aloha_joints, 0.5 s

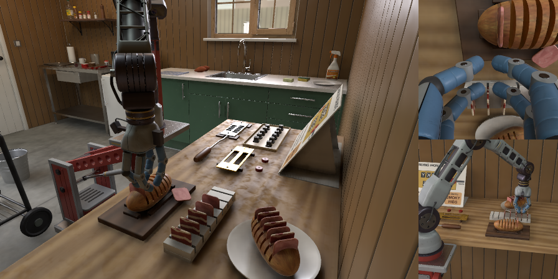R joints 50 32 94 0 53 -140, 662 -447 128, 0 0 -100, 0 100 0, 8, tips 18 -12 147, 18 12 147, -18 13 147, -18 -12 146. Torso joints 405. Camera 1030 -850 446, -42 83 -37, 89 45 1
[0.867, 0.565, 1.646, -0.002, 0.932, -2.437, 0.06, 0.018, -0.012, 0.147, 0.018, 0.012, 0.147, -0.018, 0.013, 0.147, -0.018, -0.012, 0.146, 0.405]

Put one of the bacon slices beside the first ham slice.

[0.804, 0.740, 1.331, 0.000, 1.070, -2.374, 0.06, 0.018, -0.012, 0.147, 0.018, 0.012, 0.146, -0.018, 0.012, 0.147, -0.018, -0.012, 0.146, 0.405]
